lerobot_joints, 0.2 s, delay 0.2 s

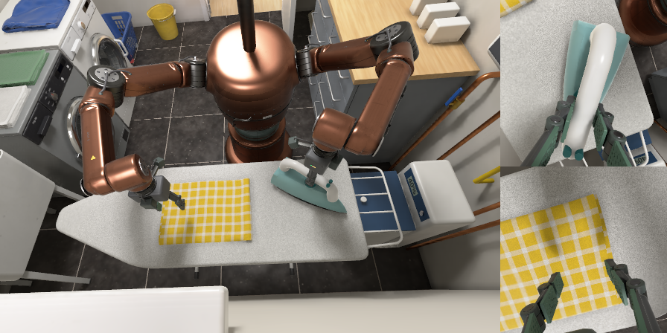R joints 136 69 -116 68 -56 91 -161, 701 -300 957, 0 0 -100, 0 -100 0, 70. L joints 146 63 -118 78 -50 90 85, 646 184 1004, 0 0 -100, -78 62 0, 28. Torso joints 162. Camera 964 23 1730, -45 -5 -89, 3 100 -7
{"right_j1.pos": 136.2, "right_j2.pos": 68.5, "right_j3.pos": -116.5, "right_j4.pos": 68.3, "right_j5.pos": -56.2, "right_j6.pos": 90.7, "right_j7.pos": -161.2, "right_grip.pos": 51, "left_j1.pos": 146.3, "left_j2.pos": 62.6, "left_j3.pos": -118.3, "left_j4.pos": 77.7, "left_j5.pos": -49.5, "left_j6.pos": 90.1, "left_j7.pos": 84.6, "left_grip.pos": 21, "t1.pos": 161.6}

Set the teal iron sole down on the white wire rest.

{"right_j1.pos": 136.2, "right_j2.pos": 68.6, "right_j3.pos": -116.5, "right_j4.pos": 68.4, "right_j5.pos": -56.2, "right_j6.pos": 90.7, "right_j7.pos": -161.1, "right_grip.pos": 51, "left_j1.pos": 146.9, "left_j2.pos": 62.5, "left_j3.pos": -118.1, "left_j4.pos": 76.8, "left_j5.pos": -49.2, "left_j6.pos": 91.4, "left_j7.pos": 84.4, "left_grip.pos": 0, "t1.pos": 161.7}
